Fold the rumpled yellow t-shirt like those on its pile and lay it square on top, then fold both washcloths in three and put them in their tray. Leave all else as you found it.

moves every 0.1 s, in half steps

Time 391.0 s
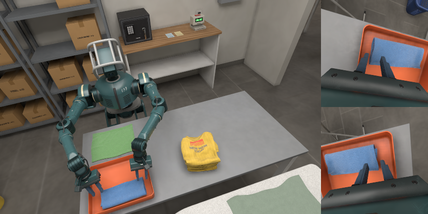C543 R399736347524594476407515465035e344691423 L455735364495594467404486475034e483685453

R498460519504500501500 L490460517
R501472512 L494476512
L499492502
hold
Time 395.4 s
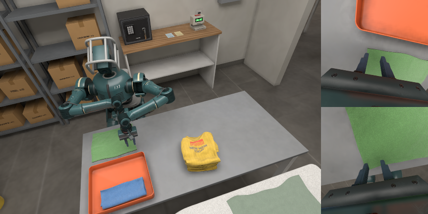C543 R416739467501600499404501473035e342681449 L433739423501600493404499473034e496678467

R530510540502498501500 L509512522504498499500
R523510536502498501500 L510510518504498499500
R519508528 L508508515
R510504516 L502504508
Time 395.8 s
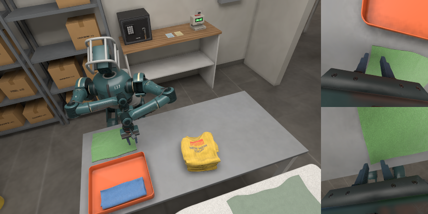C543 R421741475500600500404500472035e350681450 L435741427501600495404500472034e498679468

L500502502
hold
hold
R501514498500500502500 L502510500
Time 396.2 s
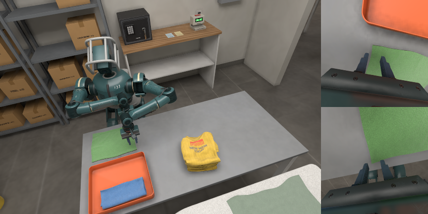C543 R422741476500600500404500472035e351681450 L435742427501600495404500472034e498679468

R501528496 L501522498
R501534498500502500500 L500534498500498500500
R500536498 L497540497
R498534500 L500536498
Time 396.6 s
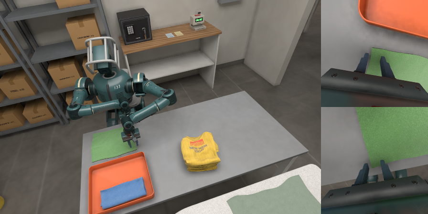C543 R422749475500600500404500473035e352684450 L435749427501600495404500471034e498682467

R500528500 L501528498
R500516500 L500514500
R500504500500502500500 L500504500
hold
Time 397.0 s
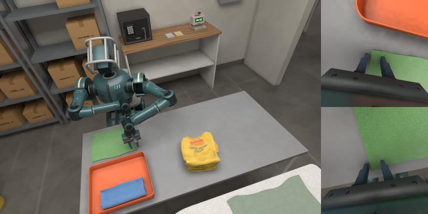C543 R422752475500600500403500474035e352686450 L435752427501600495404500471034e498684467

R500500500 L500500500500498500500
hold
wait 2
R500502500 L500502500
R500504500 L500504500
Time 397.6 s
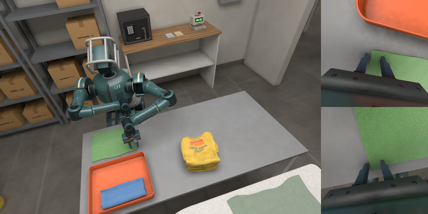C543 R422752475500600500403500474035e352686450 L435752427501600495404500471034e498684467

R500506500 L500506500
R500506500 L500506500
R500504500 L500506500
R500504500 L500506500
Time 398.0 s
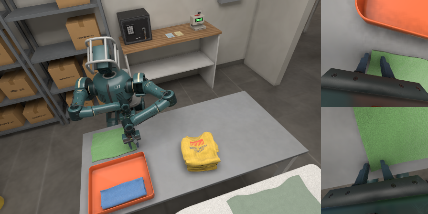C543 R422753475500600500403500474035e352687450 L435753427501600495404500471034e498684467

R500506500500500500497
R500504500500500500509 L500506500
R500504500
hold
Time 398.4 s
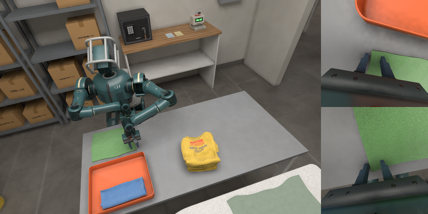C543 R422753475499600500403499474034e352687450 L435753427501600495404500471034e498684467

hold
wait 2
R500504500502500500490 L502506500500500500466
R500504500502500500490
R500504500500500500490
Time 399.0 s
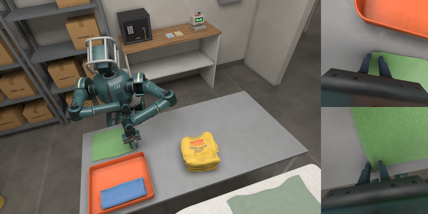C543 R421753475499600500403499474020e352687450 L435753427501600494404499471020e498684467

R500504500500500500490
R502504500502500500491 L502506501
R502504500501500498493
R500504500500500498495
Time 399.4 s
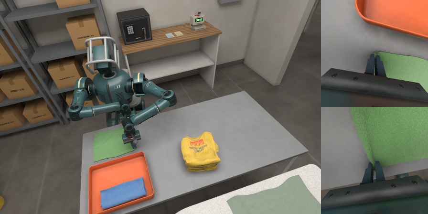C543 R422753475499600500403500474007e352687450 L435753427501600494404499471005e498684467

hold
hold
hold
L502506500
hold
hold
hold
R500506502
hold
R500504502
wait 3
R498496499502498500500 L500498498
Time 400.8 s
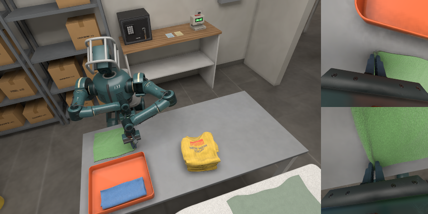C543 R421753475500600500403500474007e352687450 L435753427501600495404499471005e498684467

R493488497 L495488497501502498500
R489480498 L491480496
R487474497 L487474497
R485470495500498500500 L482472494500502498500
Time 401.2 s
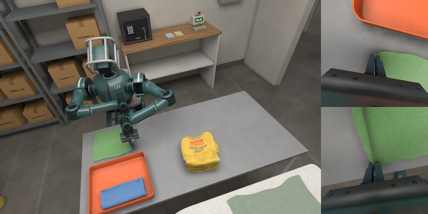C543 R420749474500600501404500473006e349685449 L433749426502600495404500472005e496683466

R480470492501498498490 L478470493501502496500
R471470490504498491500 L475468491502500491500
R467472489505500487500 L473470488503500487500
R464476488505500487500 L466476487505500485500
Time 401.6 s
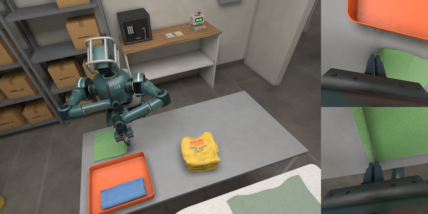C543 R413742472508600503404508472005e339683448 L426742424510599497404509472005e489679461

R464482488505500485500 L460484489507500484500
R464488488506500482500 L460490489506500482500
R462494486508500482500 L460492487506500480500
R458500485508500482500 L458498487506500480500
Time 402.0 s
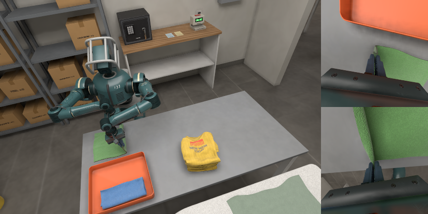C543 R404739469521597508406523473005e321687449 L417739421523597502407523473005e473676455

R458504485506500482500 L458506487506500480500
R462512486504500483500 L462514488504500483500
R467520489505500485500 L467520491505502485500
R471524490505500487500 L472522492505502487500
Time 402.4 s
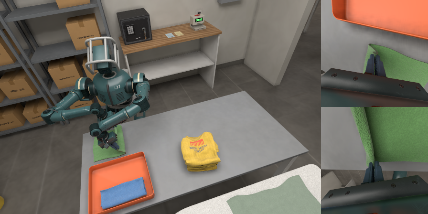C543 R396743466533594512410535474005e304694453 L409742419536593506410536475005e456678451

R473526492504500489500 L473524492504500489500
R478528493504500491500 L478526493502500491500
R482526494503500493500 L485526495502500491500
R489522496501500496500 L489524496
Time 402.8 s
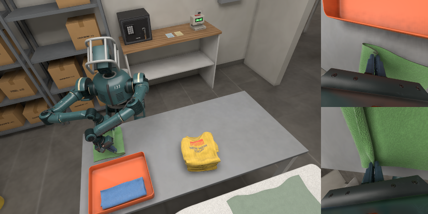C543 R391748465539591514413542475005e295701458 L405748417542590509413543476005e446682449

R496518499 L493518497
R500510498 L498510499
R500504500 L500504500
hold
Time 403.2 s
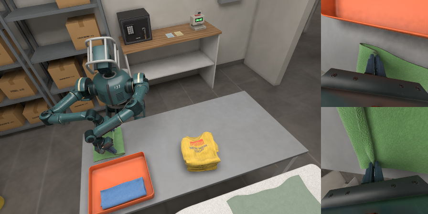C543 R391750465540591514413542475005e294702459 L404750417542590508413543476005e445684449

hold
R502500500496502511529 L500502500496500511530
R502500500493502522500e537468475 L500502500493500522500
R501500498491502525500 L500500500490500527500e554488502
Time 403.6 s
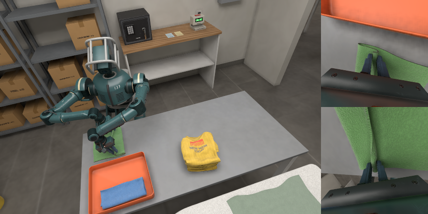C543 R392750465530595510409532475021e298699456 L404750417532595505409532474021e450683449

R498500499491502525500 L498502499490500527500
R496500499490500527500 L496502499492500527500
R496502499490500529500 L496504499492500527500
R496502499490500529500 L493502497490500529500
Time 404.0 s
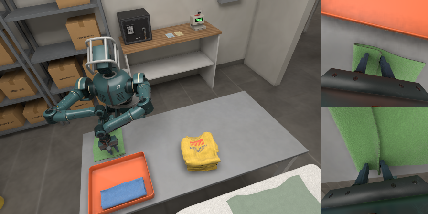C543 R391751464512599504404513474034e309692451 L404751417515599498405514473035e462682450

R491502498492500527500 L491502498492500527500
R485500497495500515500 L487502495495500515500
R480498494 L480502492
R473498492 L473498490
